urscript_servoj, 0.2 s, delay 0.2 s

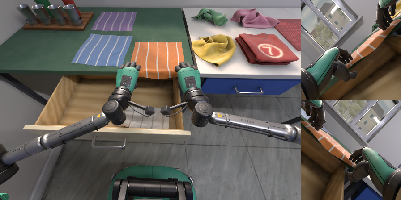R joints 62 54 -84 126 -33 -67 89, 552 -103 772, 71 1 -70, 69 17 70, 42, tips 15 19 124, 21 76 126, 4 75 125, -12 76 122, -28 77 109. L joints 37 44 -59 125 -37 -60 73, 551 84 772, 71 0 -70, -69 17 -70, 42, tips 15 -19 124, 21 -76 125, 4 -75 125, -12 -76 121, -28 -78 109. Torso joints 134. Base. Camera 197 3 1152, 52 3 -85, 4 -100 -1
servoj([1.0849, 0.9398, -1.4649, 2.2021, -0.5745, -1.1668, 1.5516]) # right
rq_move(143) # right
set_thumb([0.015, 0.019, 0.124]) # right
set_index([0.021, 0.076, 0.126]) # right
set_middle([0.004, 0.075, 0.125]) # right
set_ring([-0.012, 0.076, 0.122]) # right
set_little([-0.028, 0.077, 0.109]) # right
servoj([0.6486, 0.7708, -1.0224, 2.1822, -0.6537, -1.0456, 1.2716]) # left
rq_move(143) # left
set_thumb([0.015, -0.019, 0.124]) # left
set_index([0.021, -0.076, 0.125]) # left
set_middle([0.004, -0.075, 0.125]) # left
set_ring([-0.012, -0.076, 0.121]) # left
set_little([-0.028, -0.078, 0.109]) # left
set_torso([0.134])
set_base([0.000, 0.000, 0.0000])

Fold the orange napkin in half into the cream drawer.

servoj([1.0910, 0.9277, -1.4582, 2.1778, -0.5611, -1.1518, 1.5483]) # right
rq_move(145) # right
set_index([0.022, 0.074, 0.126]) # right
set_little([-0.028, 0.078, 0.109]) # right
servoj([0.6607, 0.7607, -1.0175, 2.1563, -0.6401, -1.0299, 1.2693]) # left
rq_move(144) # left
set_thumb([0.015, -0.018, 0.124]) # left
set_index([0.021, -0.074, 0.125]) # left
set_ring([-0.012, -0.075, 0.121]) # left
